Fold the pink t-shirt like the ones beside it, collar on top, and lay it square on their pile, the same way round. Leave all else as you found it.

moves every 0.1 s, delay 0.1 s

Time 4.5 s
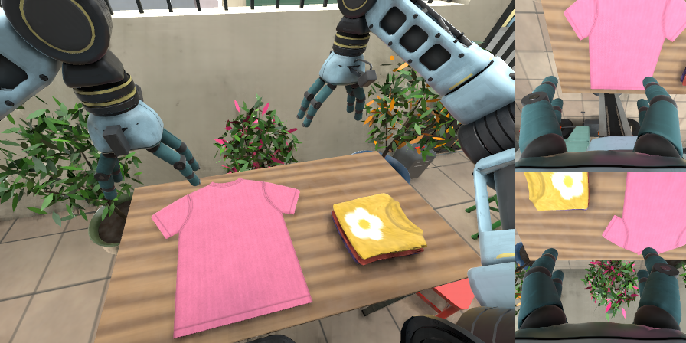C546 R545564358500600500402500478112t519434631i519566631m481566631r481434631e590541305 L458564308500600499598501522112t519566631i519434631m481434631r481566631e399543272 E487546

B511497500
R498498497
hold
hold
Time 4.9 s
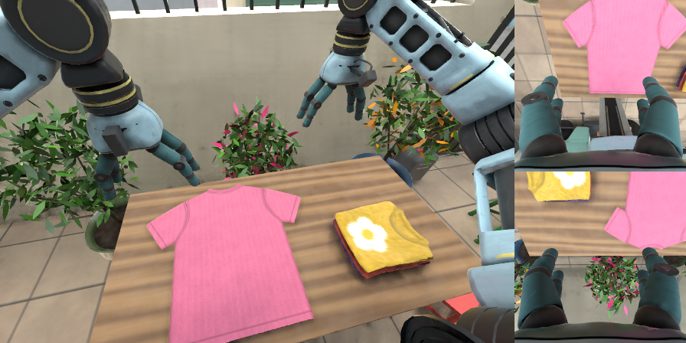C547 R545564358500600500402500478112t519434631i519566631m481566631r481434631e591541305 L458564308500600499598501522112t519566631i519434631m481434631r481566631e399543271 E487546

hold
hold
hold
hold
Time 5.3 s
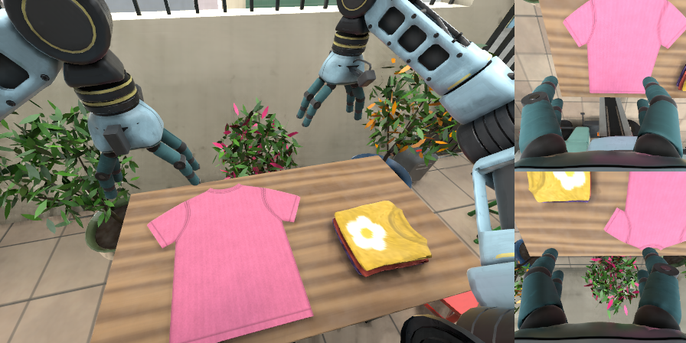C546 R545564359500600500402500478112t519434631i519566631m481566631r481434631e590541307 L458564309500600500598501522112t519566631i519434631m481434631r481566631e399543273 E487546

hold
hold
hold
hold
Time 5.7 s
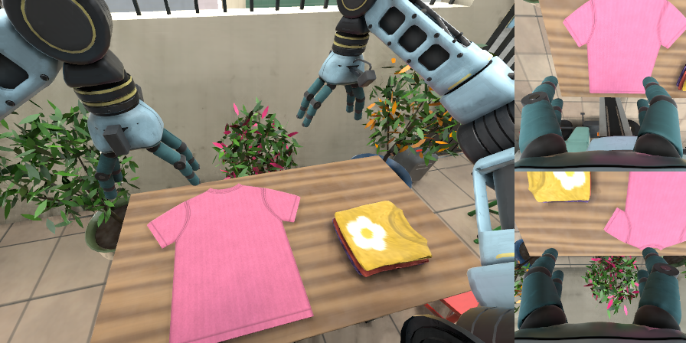C546 R545563359500600500402500478112t519434631i519566631m481566631r481434631e590541306 L458564309500600500598500522112t519566631i519434631m481434631r481566631e399543273 E487546

E507508
E524528
E543550
E552560
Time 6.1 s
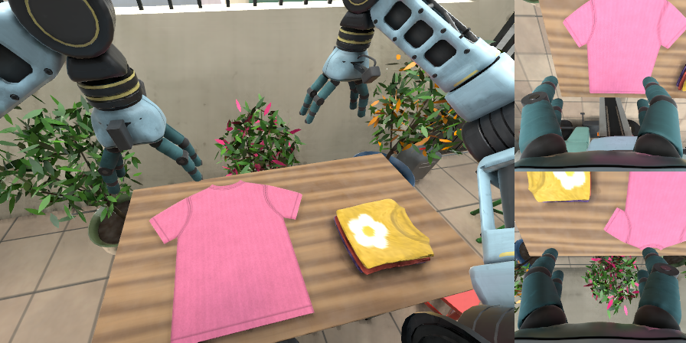C548 R548563358500600500402500481112t519434631i519566631m481566631r481434631e592540304 L460564310500600500598501520112t519566631i519434631m481434631r481566631e401542276 E489547

E542548
hold
hold
hold
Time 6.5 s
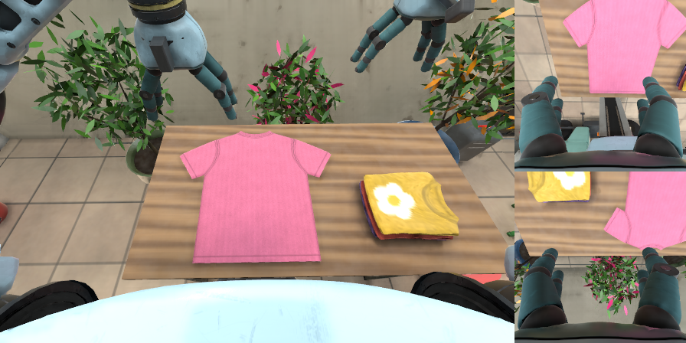C560 R570559350500600500400500499112t519434631i519566631m481566631r481434631e604537290 L475560319500600500600500501112t519566631i519434631m481434631r481566631e410538296 E499559

hold
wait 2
R497501496t500503500i500497500m500497500r500503500 L499501499500502500500t500497500i500504500m500504500r500496500
R494503494t500512500i500488500m500488500r500512500e502498498 L498503500500504500500t500488500i500512500m500512500r500488500e498497498
R491506490t500512500e504496496 L496506501500508500500t500488500i500512500m500512500r500488500e494494495
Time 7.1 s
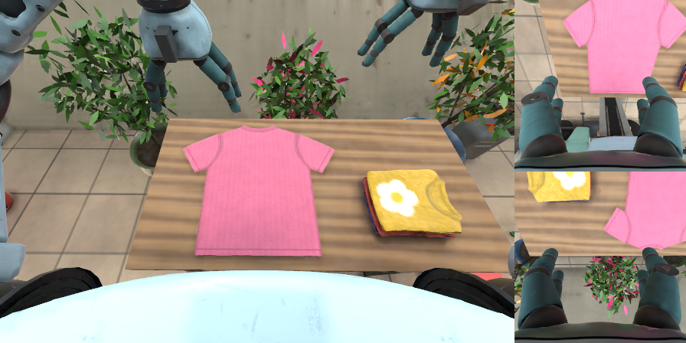C561 R572559350500600500400500500112t519435631i519565631m481565631r481435631e605536288 L476560320499600500600501500112t519565631i519435631m481435631r481565631e411538297 E500560

R488507488t500511500i500489500m500489500r500511500e505494494 L494508503500510500500t500489500i500511500m500511500r500489500e491492493
R485509486t500511499i500490499m500490499r500510499e505494494 L492510504500514500500t500489500i500511500m500511500r500489500e491493493
R483509484t500511500i500489500m500489500r500511500e504494494 L491512505500516500500t500489500i500511500m500511500r500489500e490494493
R480511482t500511500i500489500m500489500r500511500e505494494 L491514506501519500500t500489500i500511500m500511500r500489500e489495492
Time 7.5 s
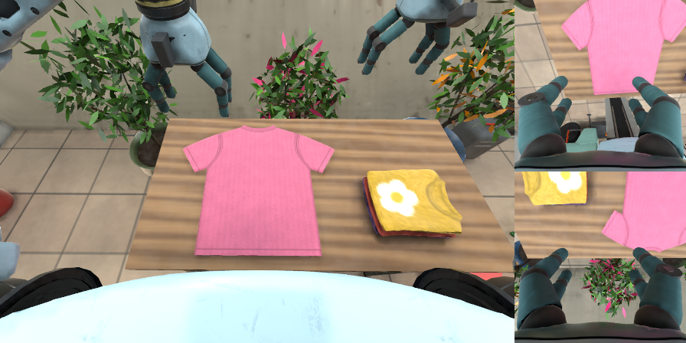C561 R568562346500600500400500500085t519450631i519551631m481551631r481449631e607535286 L475562321499600499599501488084t519550631i519449631m481449631r481551631e409536296 E500560

R478513479t500512500i500488500m500488500r500512500e504498495 L491515506501520499500t500489500i500511500m500511500r500489500e490496493
R475516477t500512500i500489500m500489500r500511500e504502497 L491515506501520499500t500489500i500511500m500511500r500489500e491497493
R473519475t500511500i500489500m500489500r500511500e502505499 L491516506500520500500t500489500i500511500m500511500r500489500e492501495
R469520473t500505500i500494500m500494500r500506500 L490516506500520500500t500495500i500510500m500510500r500490500
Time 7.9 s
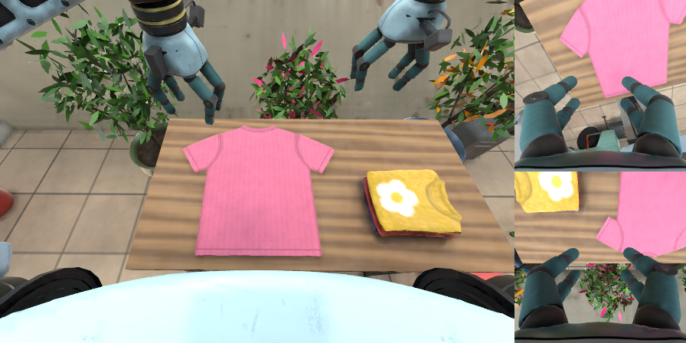C561 R561566340500600500400500500056t519466631i519538631m481538631r481462631e609534284 L472568323500600500594500466057t519535631i519462632m481462632r481538632e405535293 E500560

R468520473t500503500i500495500m500495500r500505500 L490516507500521500500t500496500i500505500m500505500r500495500
R468520473t500502499i500497499m500497499r500503499 L490517507500521500500t500496499i500504499m500504499r500496499
R468520473t500508498i500489498m500489498r500511498 L491517507501521500500t500492498i500509498m500509498r500491498
R468520473t500503499i500496499m500496499r500504499 L492517506501520500500t500500499i500501500m500501500r500499500
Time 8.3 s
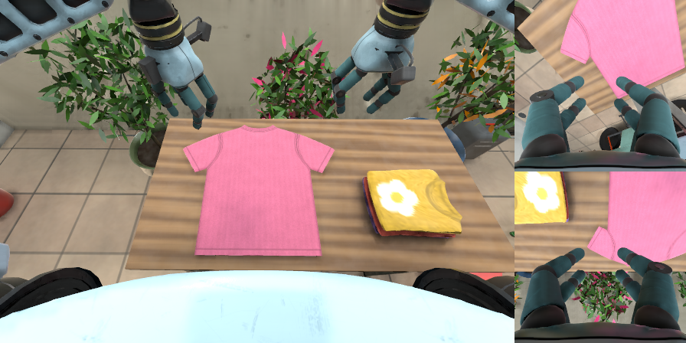C561 R552573332500600500400500500044t519471631i519531631m481531631r481469631e609535285 L469573326500600500584500446043t519529631i519470632m481470632r481530632e403537292 E500560

R468520473t500498500i500500501m500500501r500500501 L492517505501520500500t500502500
R469520473t500496501i500503501m500503501r500497501 L491518506500520500500
R469521474 L491518507500521500500
R469521474e486502512 L491518507500521500500t500501501
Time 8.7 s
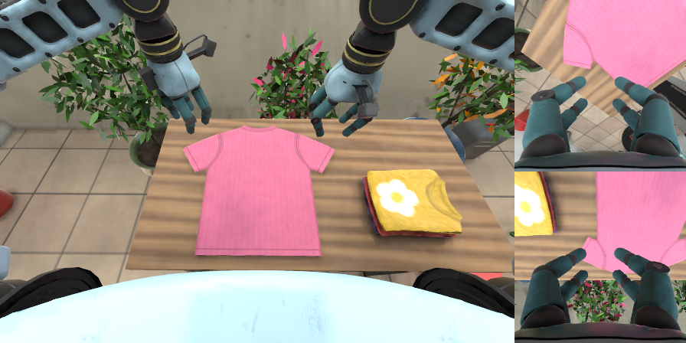C561 R539581322500600500400500500038t519473630i519527631m481527631r481473631e606537287 L466580328500600500566500425039t519527630i519472631m481472631r481528631e401541291 E500560

R468521475e484500513 L491518507501521500500
R467520475e483501514 L491518506501520500500
R467521474 L491519506500520500500
R467522474 L492519506500521500500
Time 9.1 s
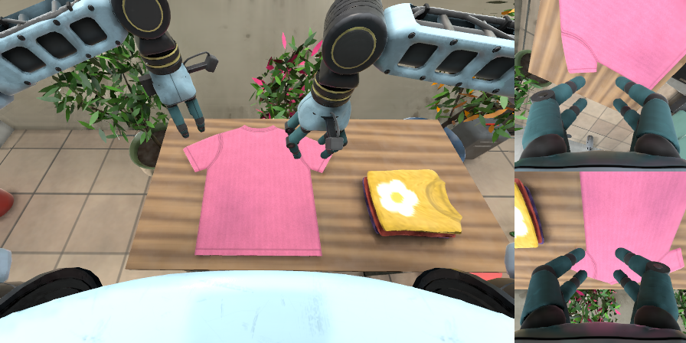C561 R528588313500600500400500500040t519472631i519528631m481528631r481472631e601538292 L463586331500600500545500411040t519528631i519472631m481472631r481528631e399544290 E500560

R468522473e476513517 L492520505500521500500
R470523474 L493520505501521500500
R471523475 L493521505501520500500
R470523476 L493521505501520500500
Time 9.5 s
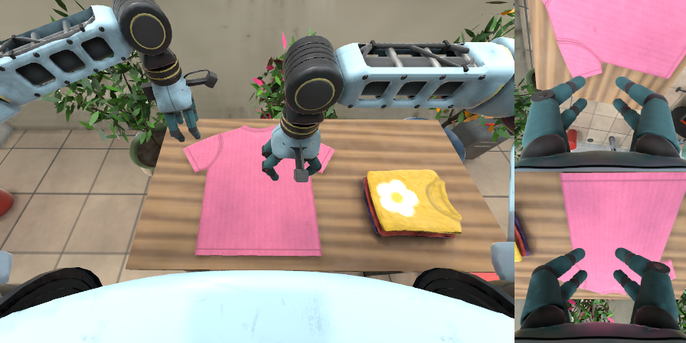C561 R517596305501600500400501500040t519472631i519528631m481528631r481472631e593541298 L460594333500600500521500402040t519528631i519472631m481472631r481528631e398547289 E500560

R469523477 L493521505500521500500
R467523478 L493521505500521500500
R467524478 L494521506500521500500
R467523478 L494522506501520500500
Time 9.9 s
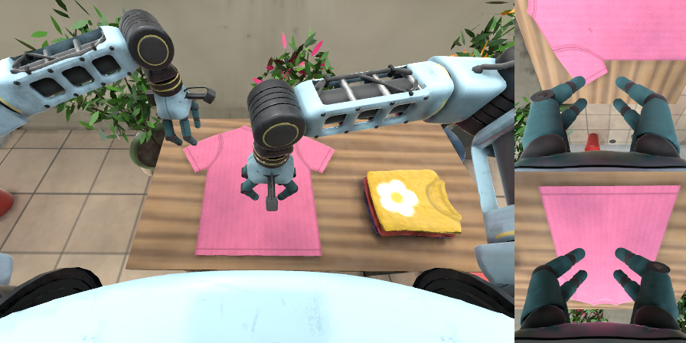C561 R506605297501600500400501500040t519472631i519528631m481528631r481472631e582545303 L458601335500600500496500400040t519528631i519472631m481472631r481528631e397550289 E500560

R468523478 L494522505501520500500
R468522479 L494523504501520500500
R467523479e460512503 L494522504500521500500
R466523480e459510501 L495523504500521500500
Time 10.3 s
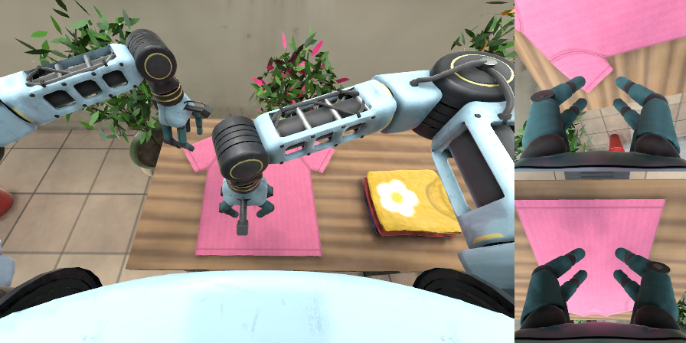C561 R495613289501600500400501500040t519472631i519528631m481528631r481472631e569549306 L455609338500600501472501404040t519528631i519472631m481472631r481528631e397553288 E500560

R467524480 L495524505500521500500
R467524481 L494525504501520500500
R468523482 L494525504501520500500
R470522484 L495525504501521500500
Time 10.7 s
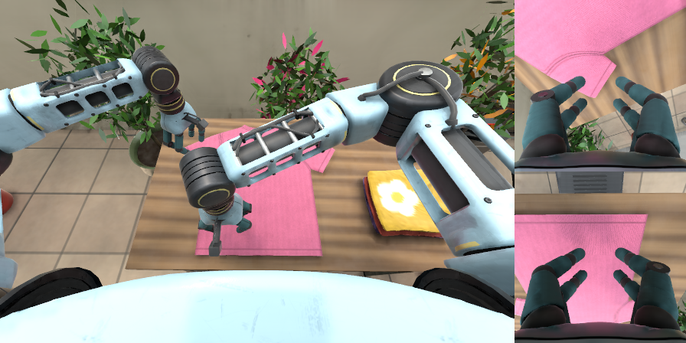C561 R483621283501600500400501500040t519472631i519528631m481528631r481472631e554553306 L453617340500600500448500414040t519528631i519472631m481472631r481528631e397556288 E500560

R473520486 L495525504500521500500
R477518488 L496524504500520500500
R480516489 L496522503501518500500
R483513490 L497519502501516500500
